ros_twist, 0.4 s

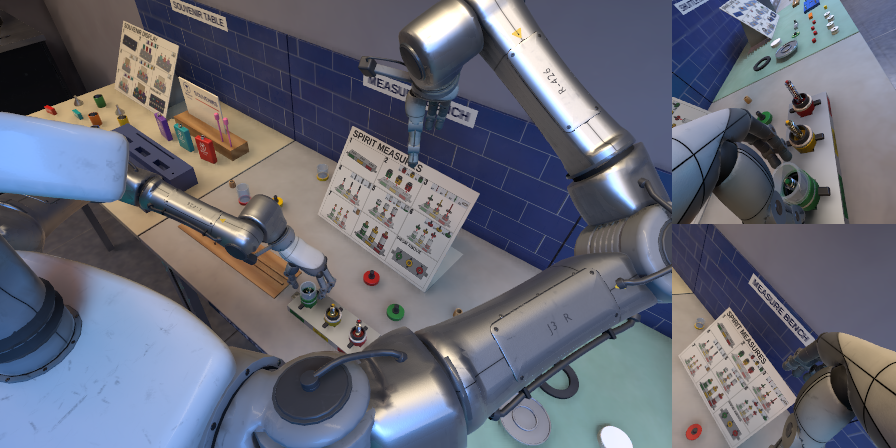R 600 -207 500, 0 0 -100, 100 0 0, 104, tips 9 -10 133, 25 112 135, 7 113 135, -11 113 131. L 503 -21 83, -2 2 -100, -11 99 2, 52, tips 13 -17 134, 26 -84 136, 7 -85 135, -11 -44 71. Base. Camera -2 -281 892, 65 24 -72, 36 -93 1

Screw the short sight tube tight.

right_twist: {linear: {x: 0.000, y: 0.003, z: 0.000}, angular: {x: 0.00, y: 0.00, z: 0.00}}
right_gripper: {position: 0.104}
right_thumb: {thumb_x: 0.000, thumb_y: 0.000, thumb_z: 0.000}
right_index: {index_x: 0.000, index_y: 0.000, index_z: 0.000}
right_middle: {middle_x: 0.000, middle_y: 0.000, middle_z: 0.000}
right_ring: {ring_x: 0.000, ring_y: 0.000, ring_z: 0.000}
left_twist: {linear: {x: 0.004, y: 0.001, z: 0.001}, angular: {x: 0.00, y: -0.01, z: 1.96}}
left_gripper: {position: 0.051}
left_thumb: {thumb_x: 0.000, thumb_y: 0.000, thumb_z: 0.000}
left_index: {index_x: 0.000, index_y: 0.000, index_z: 0.000}
left_middle: {middle_x: 0.000, middle_y: 0.000, middle_z: 0.000}
left_ring: {ring_x: 0.000, ring_y: 0.000, ring_z: 0.000}
cmd_vel: {linear: {x: 0.000, y: 0.000}, angular: {z: 0.000}}
